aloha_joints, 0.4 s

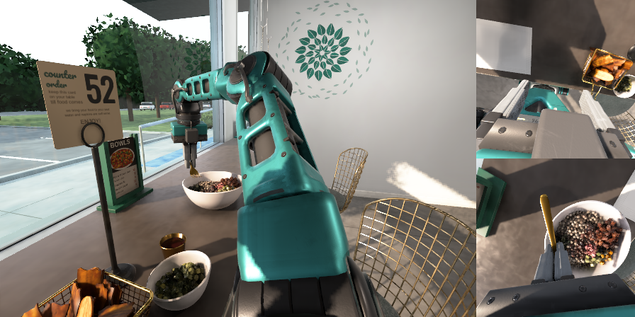R joints -19 132 -17 53 -37 80 14, 377 -666 140, 8 -10 -99, -78 -63 0, 7. L joints 127 5 -71 87 -52 110 -85, 281 -41 253, 0 0 -100, 0 -100 0, 94. Torso joints 245. Camera 65 -90 319, 26 -93 -25, -96 -27 0
[2.216, 0.085, -1.246, 1.515, -0.906, 1.912, -1.481, 1.00, -0.332, 2.296, -0.299, 0.930, -0.654, 1.399, 0.245, 0.07, 0.245]

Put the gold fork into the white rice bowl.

[2.216, 0.085, -1.246, 1.514, -0.906, 1.912, -1.482, 1.00, -0.274, 2.286, -0.443, 0.969, -0.659, 1.306, 0.437, 0.00, 0.244]
